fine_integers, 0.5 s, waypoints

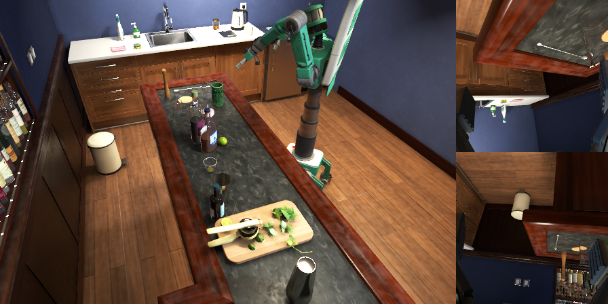R 427 -173 1218, 51 30 -80, -50 86 0, 116. L 505 253 1215, 64 1 -77, -1 100 1, 116. Base. Camera -365 2138 2069, 36 -70 -62, -89 -46 -1
42650,-17346,121798,-6564,24284,2225,11568,50535,25285,121498,-43,24447,104,11600,0,0,0

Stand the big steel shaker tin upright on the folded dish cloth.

42553,-17240,121849,-6560,24270,2224,11565,50446,25386,121520,-45,24439,115,11600,-12202,9682,1162
